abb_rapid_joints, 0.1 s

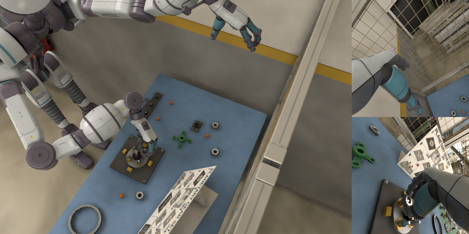R joints 85 29 -77 107 18 -111 70, 726 -97 74, 3 -41 -91, 96 -24 13, 32, tips 22 27 153, 34 81 155, 9 77 154. L joints 127 8 -35 42 22 -100 15, 952 189 669, 7 17 -98, -98 -15 -10, 119, tips 21 14 152, 30 -130 154, 6 -130 154. Torso joints 483. Camera 1253 -597 1458, -31 45 -84, 83 56 -1
T_ROB_R: MoveAbsJ [85.3,29.0,-76.8,107.0,18.2,-110.6,69.5], vmax, fine, tool0;
T_ROB_R: g_MoveTo 32.0;
T_ROB_R: Set_thumb [22.0,26.6,153.1];
T_ROB_R: Set_index [33.9,80.6,154.5];
T_ROB_R: Set_middle [9.1,77.5,154.2];
T_ROB_L: MoveAbsJ [126.8,8.0,-34.9,42.0,21.7,-100.3,15.1], vmax, fine, tool0;
T_ROB_L: g_MoveTo 119.0;
T_ROB_L: Set_thumb [21.4,13.5,151.9];
T_ROB_L: Set_index [29.9,-129.6,153.6];
T_ROB_L: Set_middle [5.8,-130.1,154.5];
Set_torso [483.2];

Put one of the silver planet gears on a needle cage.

T_ROB_R: MoveAbsJ [85.6,29.1,-77.7,106.9,18.5,-110.1,70.3], vmax, fine, tool0;
T_ROB_R: g_MoveTo 17.4;
T_ROB_R: Set_thumb [24.8,42.9,149.9];
T_ROB_R: Set_index [32.1,68.8,150.8];
T_ROB_R: Set_middle [8.7,74.7,153.5];
T_ROB_L: MoveAbsJ [126.7,8.0,-34.9,42.0,21.7,-100.3,15.1], vmax, fine, tool0;
